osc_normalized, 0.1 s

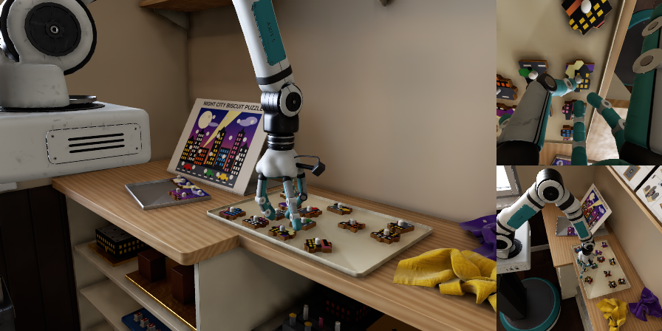R 508 -13 56, 0 0 -100, -74 68 0, 24, tips 0 -20 147, 112 -36 130, 12 16 147, -12 16 146, -110 -36 132. Base. Camera -81 -649 371, 60 77 -23, 79 -62 0

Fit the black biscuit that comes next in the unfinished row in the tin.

[0.002, -0.012, -0.007, 0.000, -0.005, -0.007, 0.69, 0.000, 0.000, 0.000, 0.000, 0.000, 0.000, 0.000, 0.000, 0.000, 0.000, 0.000, 0.000, 0.000, 0.000, 0.000, 0.000, 0.000, 0.000]
